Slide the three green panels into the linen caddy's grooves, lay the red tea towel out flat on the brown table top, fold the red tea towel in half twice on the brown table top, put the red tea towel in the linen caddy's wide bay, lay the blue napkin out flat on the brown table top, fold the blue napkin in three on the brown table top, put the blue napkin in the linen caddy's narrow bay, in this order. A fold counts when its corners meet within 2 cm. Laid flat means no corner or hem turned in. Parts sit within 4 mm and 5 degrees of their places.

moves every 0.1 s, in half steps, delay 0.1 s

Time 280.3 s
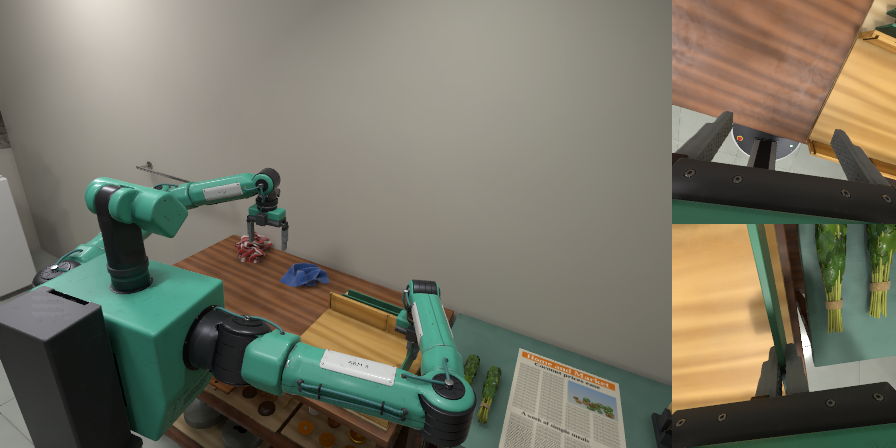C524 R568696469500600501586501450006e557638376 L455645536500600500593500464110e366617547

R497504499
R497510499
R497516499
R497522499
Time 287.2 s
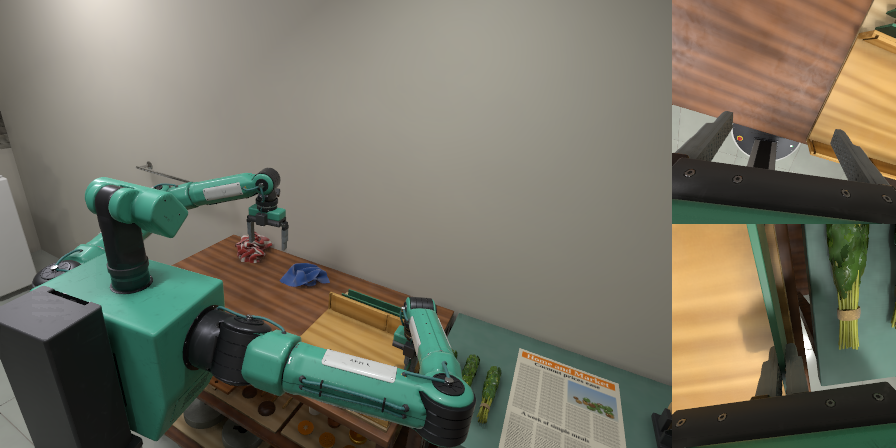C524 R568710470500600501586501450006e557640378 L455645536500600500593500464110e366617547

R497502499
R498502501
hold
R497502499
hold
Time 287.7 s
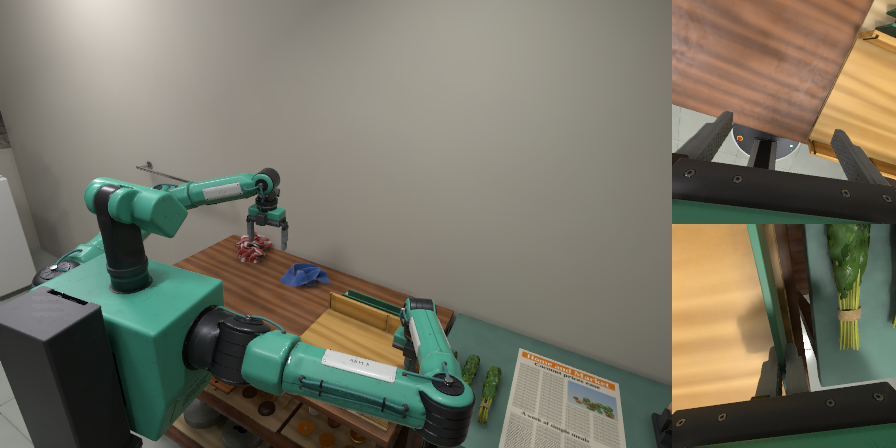C524 R568710469500600500586500450006e558640378 L455645536500600500593500464110e366617547

hold
R497502499500500500519
hold
hold
hold
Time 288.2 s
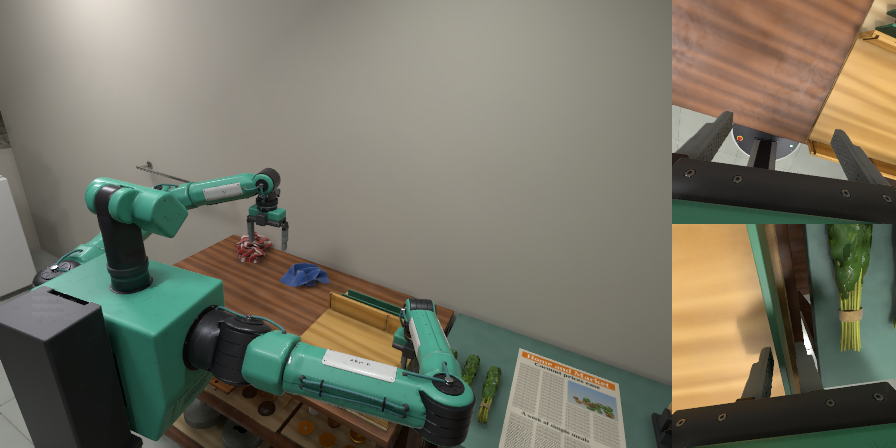C524 R568711470500600500586500450025e558640378 L455646536500600500593500464110e366617547

R499492498
R499486498
R497472499
R497456499
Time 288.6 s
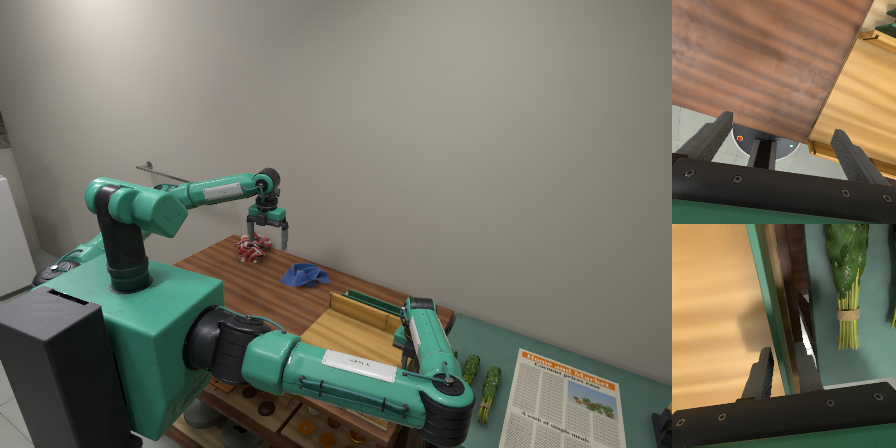C524 R568709469500600500586500450025e557640378 L455645536500600500593500464110e366617547

R497446499
R497444499
R497450499
R496464498
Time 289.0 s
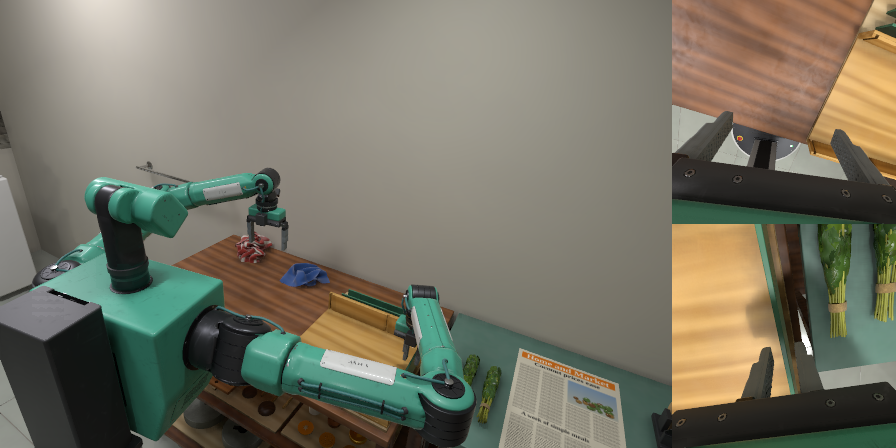C524 R568699470500600500586500450025e557639377 L455645536500600500593500464110e366617547

R496480498
R499490498
hold
R497498499
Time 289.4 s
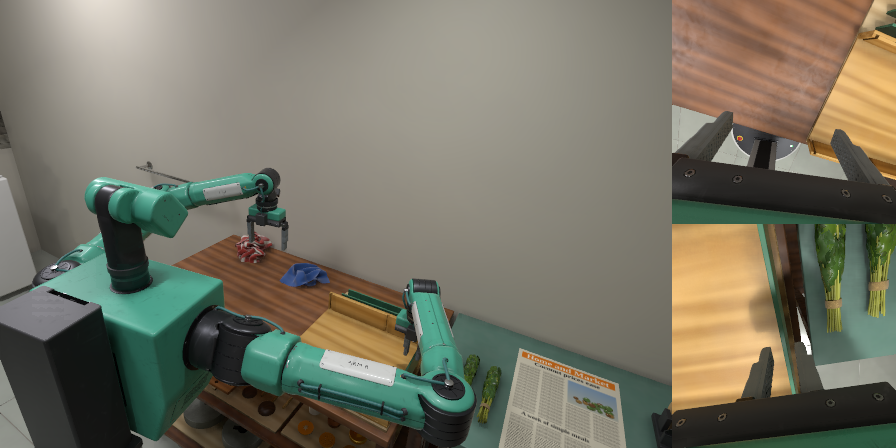C524 R568695469500600500586500450025e557638376 L455645536500600500593500464110e366617547

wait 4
R497498499
hold
hold
R498498505500504500500
R498498513500508500500
R496498525500516500500
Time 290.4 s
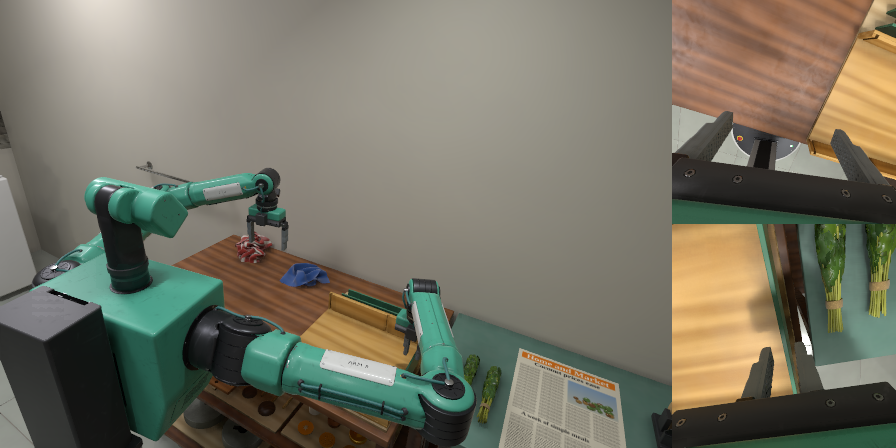C524 R568695470499600500585501448025e557638377 L455645536500600500593500464110e366617547

R493498536499522498500
R493496545499528498500
R493496552500532500500
R494496554502534499500e511514556
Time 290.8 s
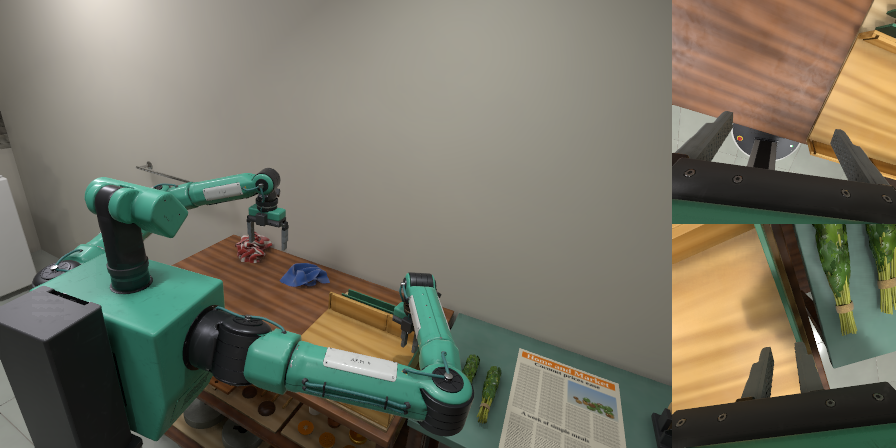C524 R567695479500600500575500434025e559642384 L455645536500600500593500464110e366617547

R494496554502534499503
R494494554500534500500
R491498553500534500496
R493498552500534500500
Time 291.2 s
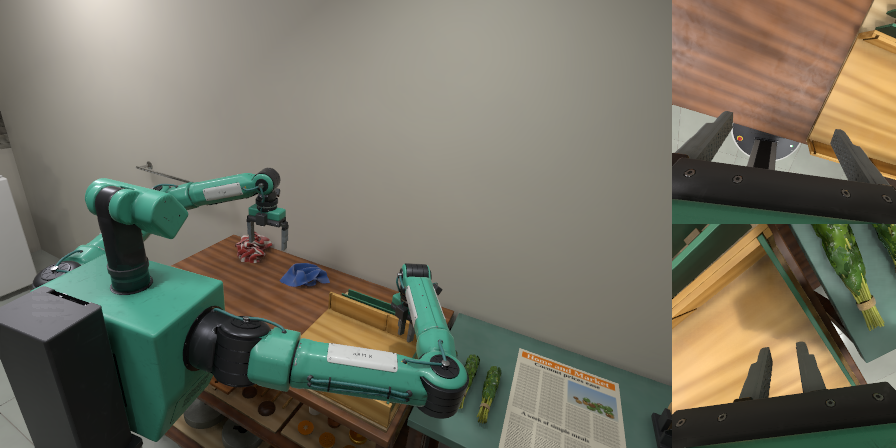C524 R566695491499600500556500417027e561645396 L455645536500600500593500464110e366617547

R494496554502534499500
R494496554502534499500
R494496554500534500500
R494496554500534500500
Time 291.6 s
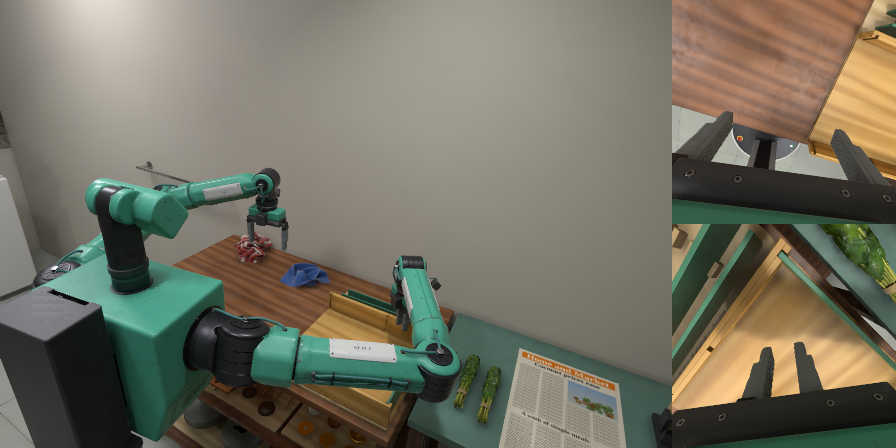C524 R565695502499600500533500406024e561648408 L455645536500600500593500464110e366617547

R492496555501532497500
R494496554501532497500
R494496554500534500503
R494496554500534500500
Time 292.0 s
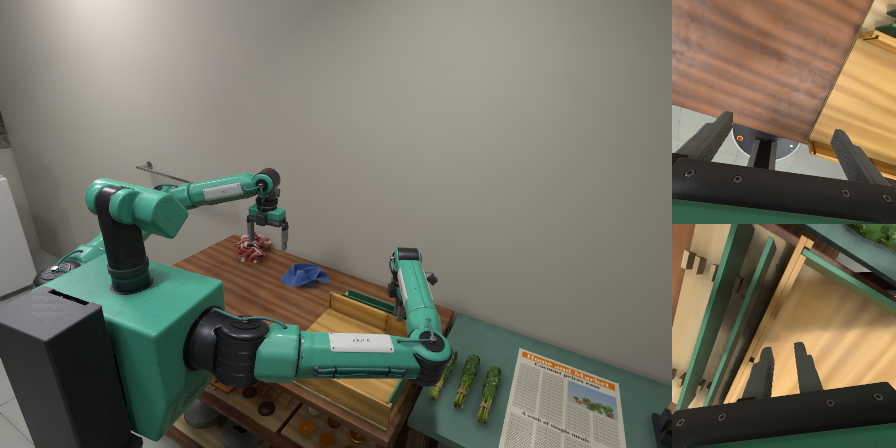C524 R565695514500600500509500400024e560650420 L455645536500600500593500464110e366617547

R493496557502534499496
R493496557502534499500
R492494555502534499500
R494496554500534500500
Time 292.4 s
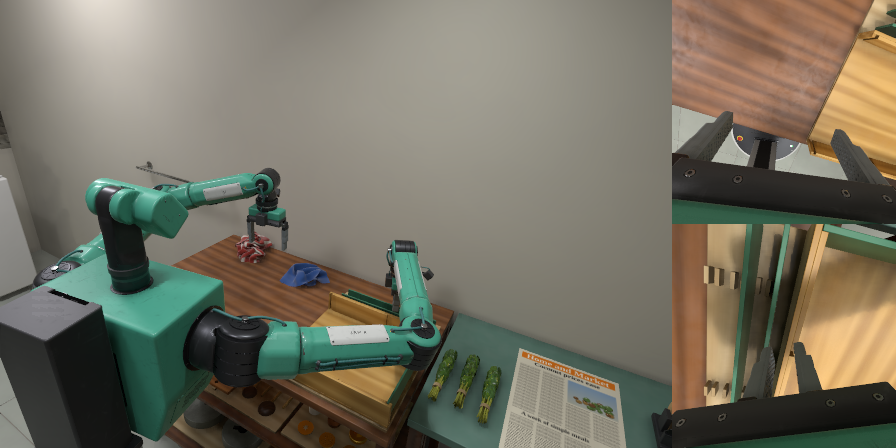C524 R563694528500600500480500402023e556651435 L455645536500600500593500464110e366617547

R494498554500534500500
R493498552501532497500
R492498551501532497500
R494512538500524500500
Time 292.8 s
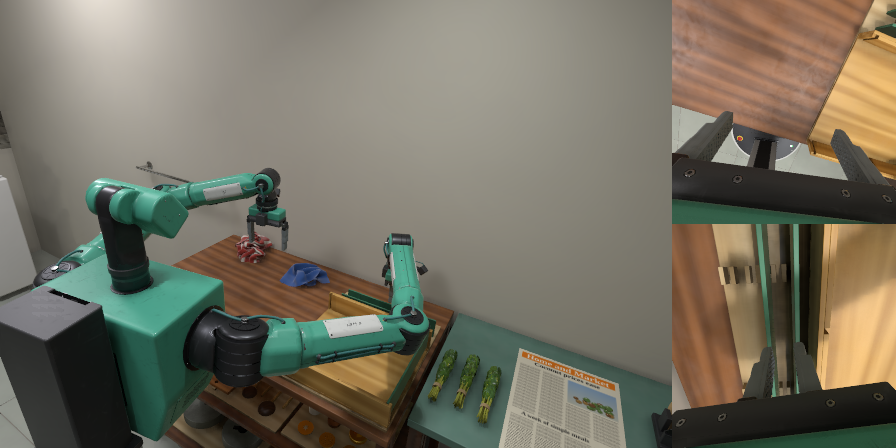C524 R563694540500600500456500410023e552651447 L455645536500600500593500464110e366617547

R496526525500516500500
R498530513502508499500
R498522504
R498510497
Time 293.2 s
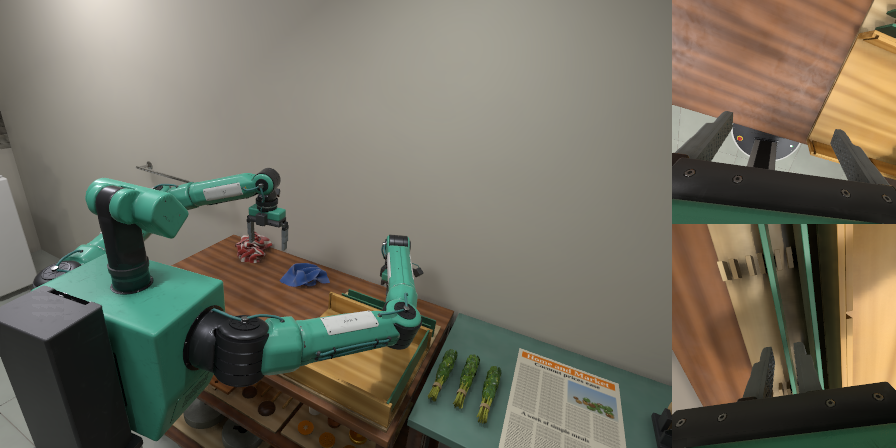C524 R562700543500600500450500414023e550653451 L455645536500600500593500464110e366617547

hold
hold
hold
R497504499
R497510499
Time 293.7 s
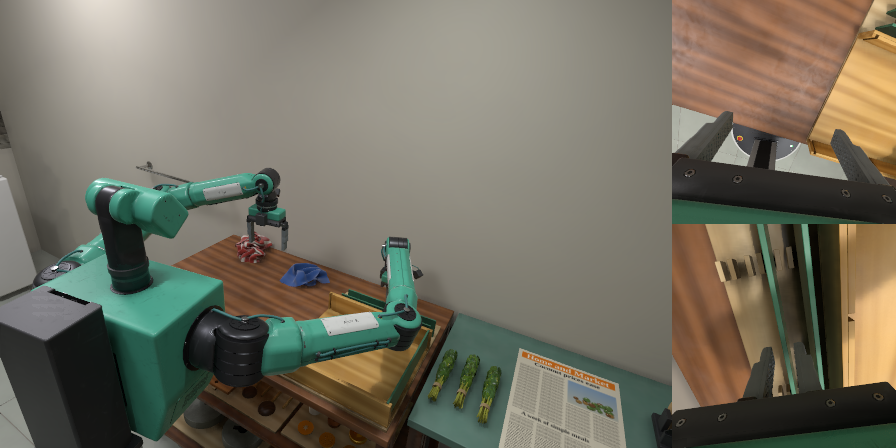C524 R562701543500600500450500413023e550653450 L455645536500600500593500464110e366617547

R497524499
R498534497
R496540498
R497536499
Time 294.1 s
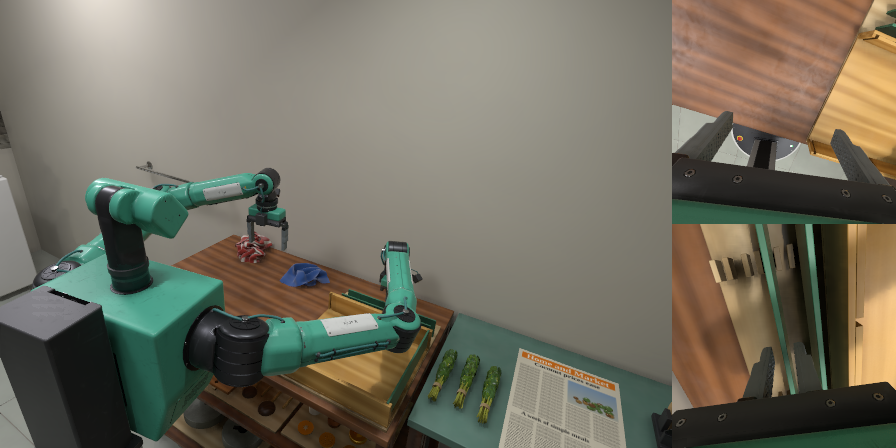C524 R562706543500600500450500413023e549655450 L455645536500600500593500464110e366617547

R497526499
R498516497
hold
R497500499
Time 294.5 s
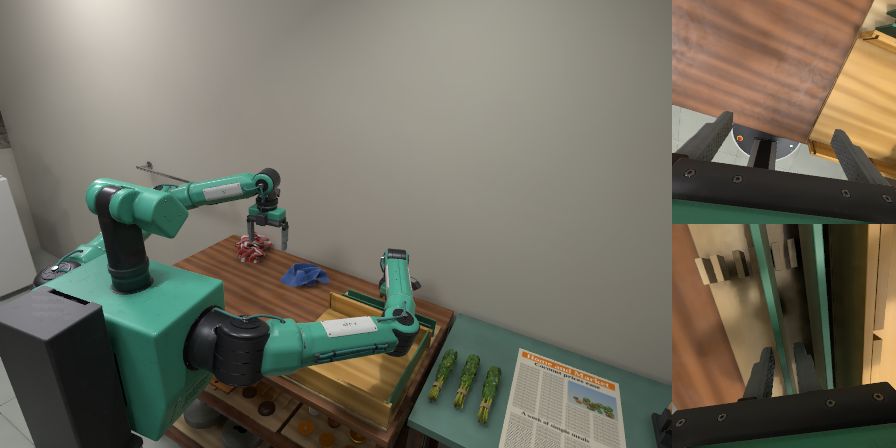C524 R562713543500600500450500413023e549658450 L455645536500600500593500464110e366617547

hold
R497496499
hold
hold
hold
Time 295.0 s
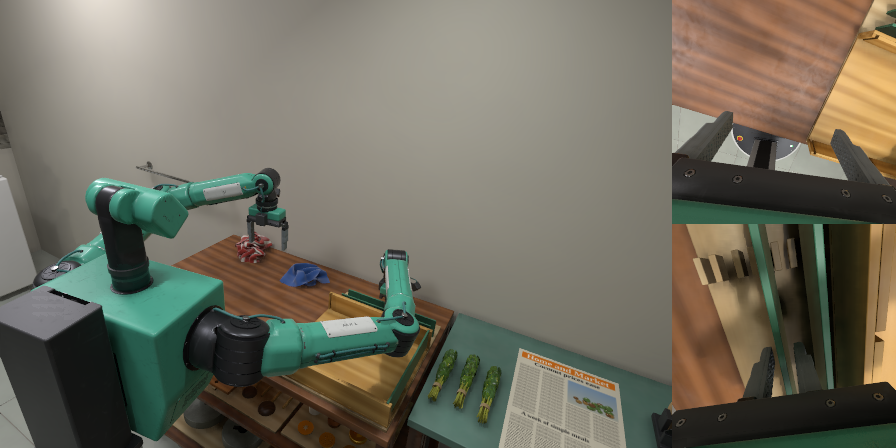C524 R562713543500600500450500413023e549658450 L455645536500600500593500464110e366617547

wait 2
R498496497500500500478
hold
R497496499
hold
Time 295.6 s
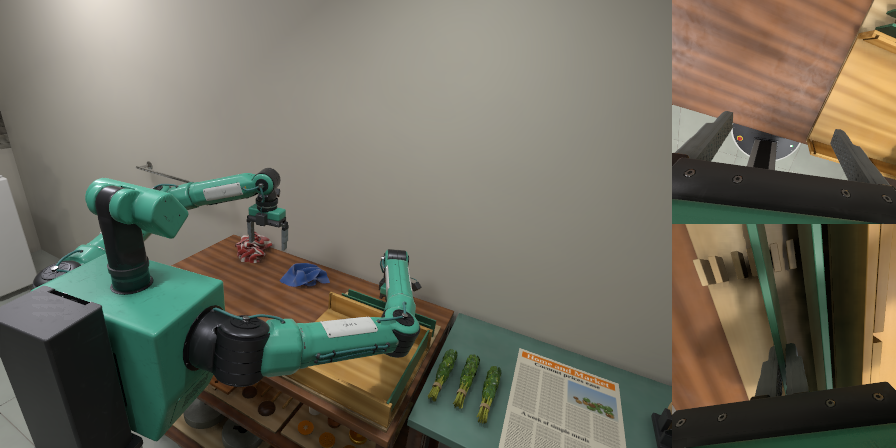C524 R562713543500600500450500413006e549658450 L455645536500600500593500464110e366617547

hold
hold
R498486497
R498474497
R499454498
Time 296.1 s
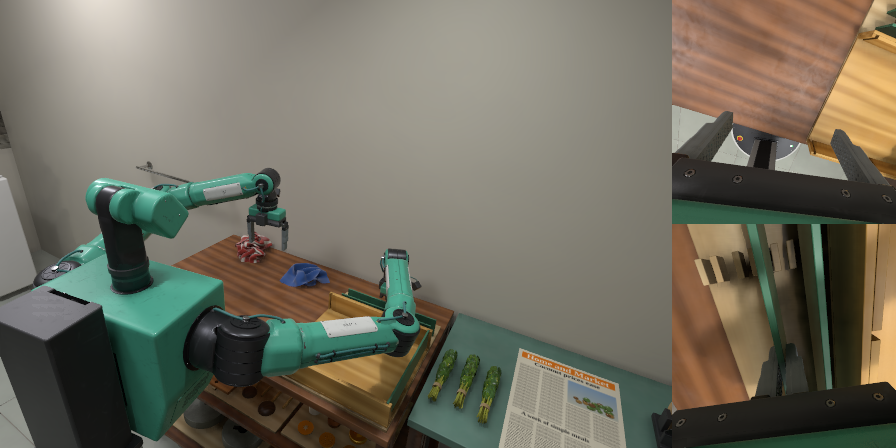C524 R563711543500600500450500413006e549658450 L455646536500600500593500464110e366617547

R497434499
R496416498
R495408496
R493420488500494500500
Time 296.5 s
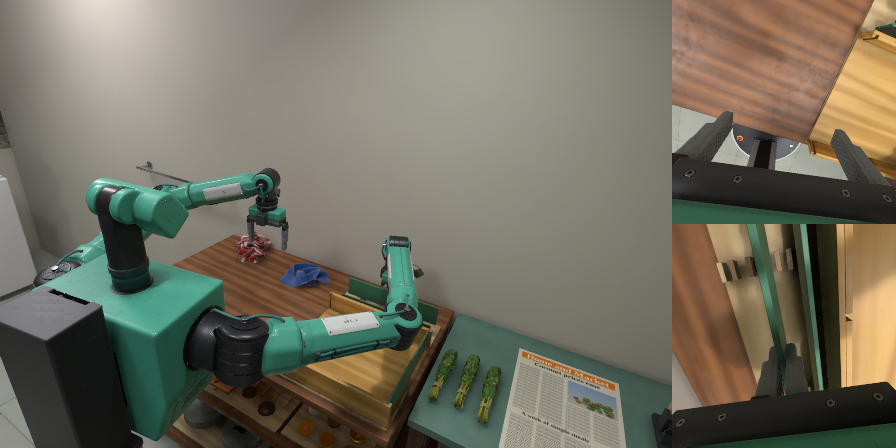C524 R562697543500600500450500413006e550653450 L455645536500600500593500464110e366617547

R488440479500484500500
R484466468500474500500
R480486461500470500500
R478496457500466500500
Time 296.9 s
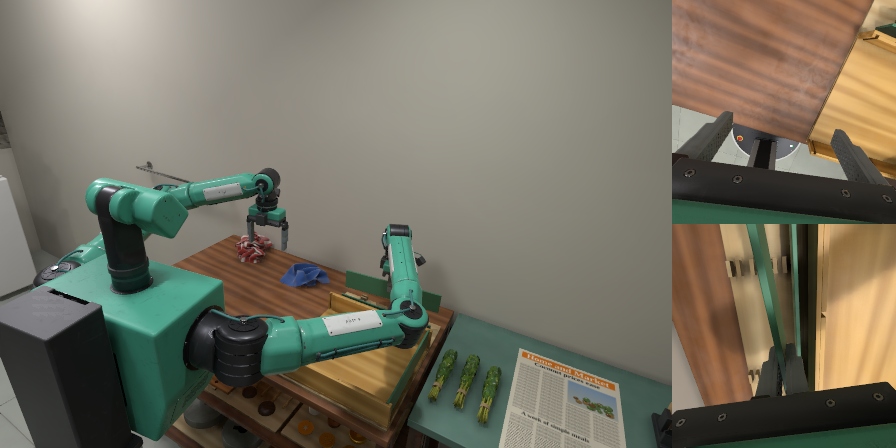C524 R560687538500600501462501407006e552648447 L455645536500600500593500464110e366617547

R478498457498466501500
R477498456498466501500
R477498456500466500500
R478496457500464500500
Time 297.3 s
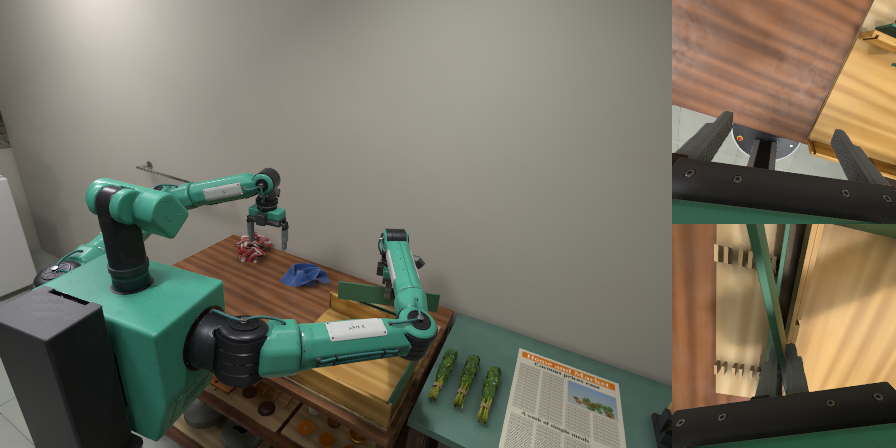C524 R556687529500600500487500401006e556649438 L455645536500600500593500464110e366617547

R478496457500464500500
R477496456500466500500
R479498455500466500500
R480496456498466501500
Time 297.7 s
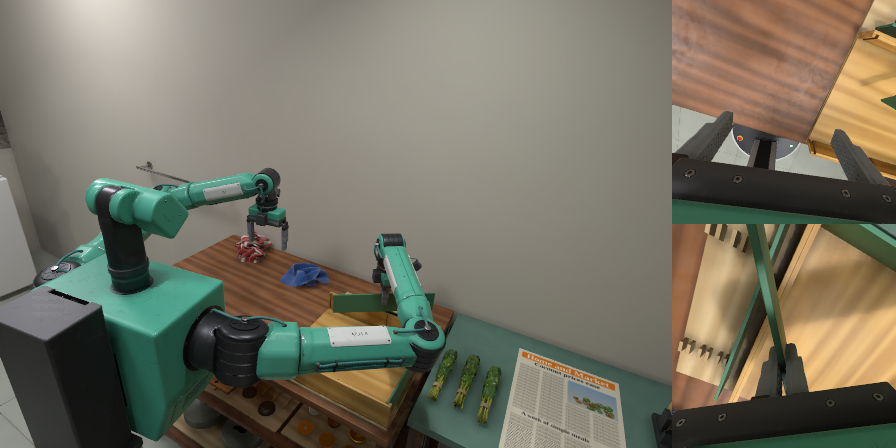C524 R552687520500600501513501401006e558649429 L455645536500600500593500464110e366617547

R480496456498466501500
R477496456500466500500
R477498456500466500500
R477498456500466500500
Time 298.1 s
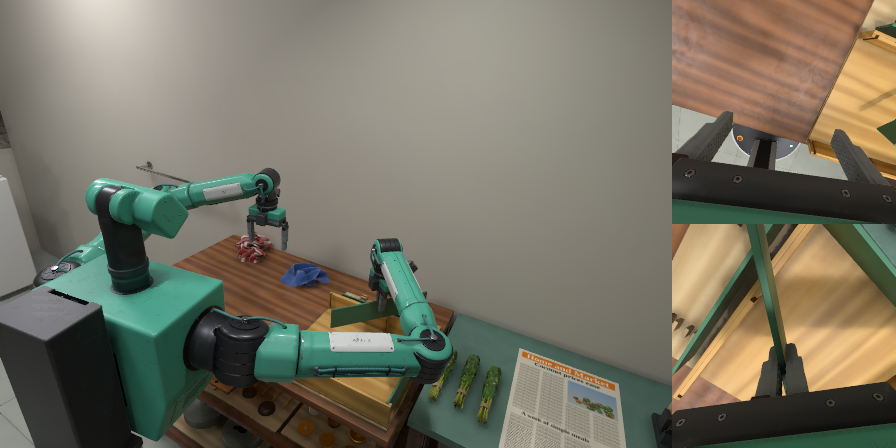C524 R548687510500600501538501408006e560648420 L455645536500600500593500464110e366617547

R477496456500466500500
R477496456500466500500
R478496457498464501500
R478496457498466501500
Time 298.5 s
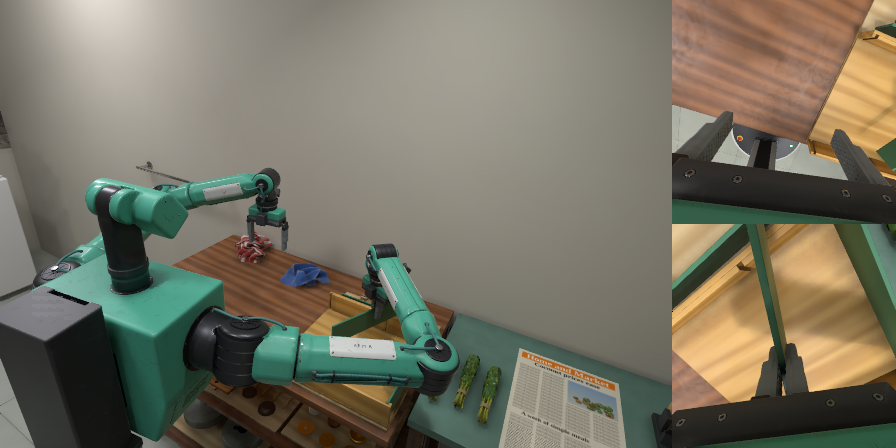C524 R544687501500600501561501420006e561647411 L455645536500600500593500464110e366617547

R478496457500466500500
R480496456500466500500
R480498456500466500500
R482506464500472500500
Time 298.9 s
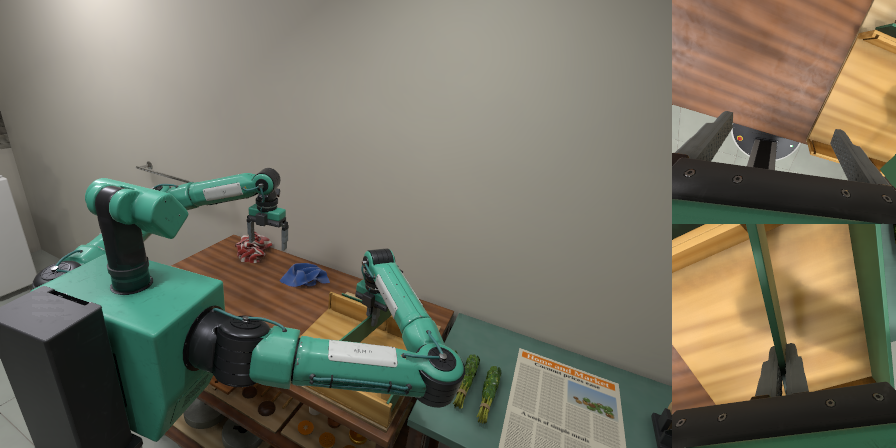C524 R540687492500600500579501439006e561646403 L455645536500600500593500464110e366617547

R484514472499478498500
R491520484
R495520496
R497512499
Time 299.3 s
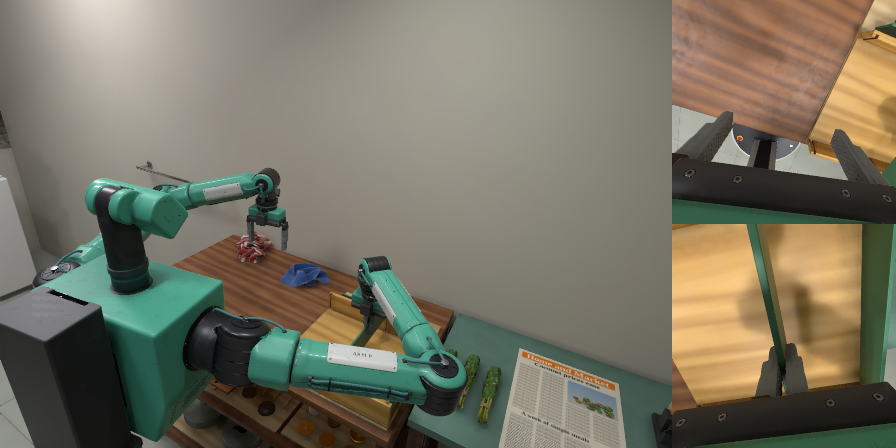C524 R538690487500600500586500449006e561645398 L455645536500600500593500464110e366617547

hold
hold
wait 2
R497498499
R495500498500498500500
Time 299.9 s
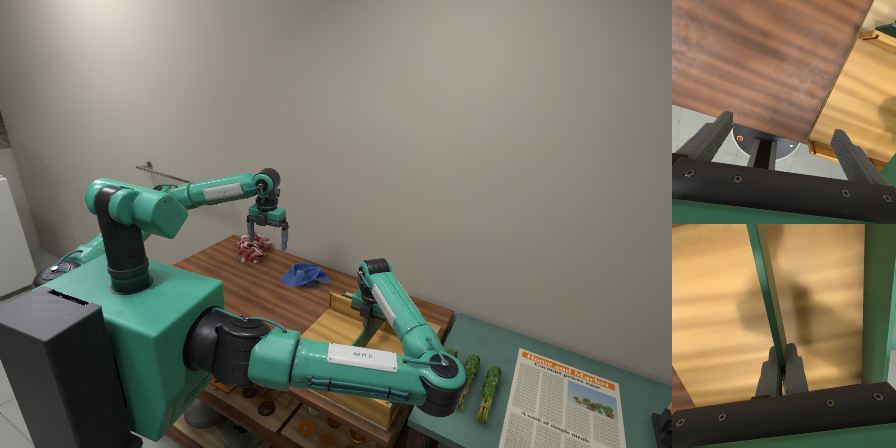C524 R538692487500600500586500449006e561646397 L455645536500600500593500464110e366617547

R495500498
R495500498
hold
R497498499
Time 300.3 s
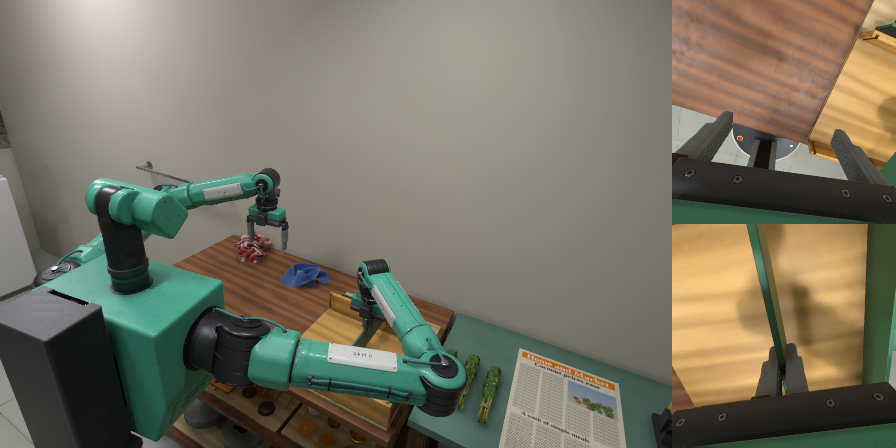C524 R537692487500600500587500450006e561646398 L455645536500600500593500464110e366617547

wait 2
R497498499
R497500499
R497504499
R497508499
R498510497e500496500
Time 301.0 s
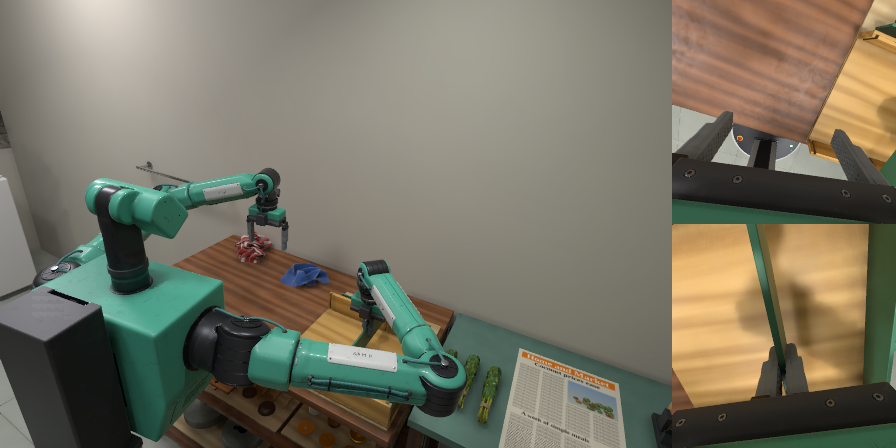C524 R537693487500600500587500450006e561646398 L455645536500600500593500464110e366617547

R498508497
R496506498
hold
R497500499
